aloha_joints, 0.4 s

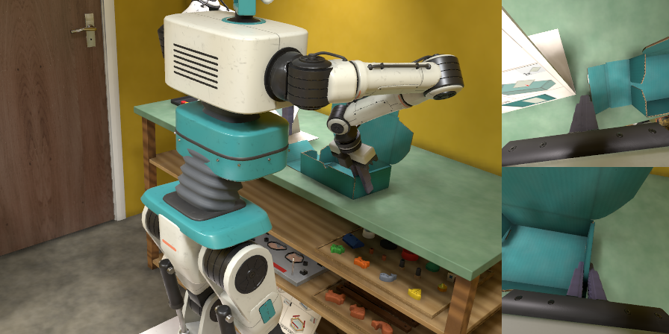R joints 92 25 -128 120 40 -69 116, 445 -122 28, 50 -5 -87, -5 -100 3, 10. L joints 102 44 -123 94 101 -63 41, 484 248 76, -1 -6 -100, -7 -100 6, 0. Torso joints 375. Base. Camera -787 -1018 722, 61 69 -40, 76 -65 4
[1.786, 0.770, -2.154, 1.646, 1.756, -1.095, 0.710, 0.00, 1.605, 0.443, -2.226, 2.087, 0.704, -1.206, 2.021, 0.08, 0.375, 0.000, 0.000, 0.000]

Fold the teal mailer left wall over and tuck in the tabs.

[1.789, 0.774, -2.165, 1.640, 1.757, -1.089, 0.715, 0.00, 1.601, 0.434, -2.227, 2.083, 0.702, -1.217, 2.024, 0.05, 0.375, 0.000, 0.000, 0.000]
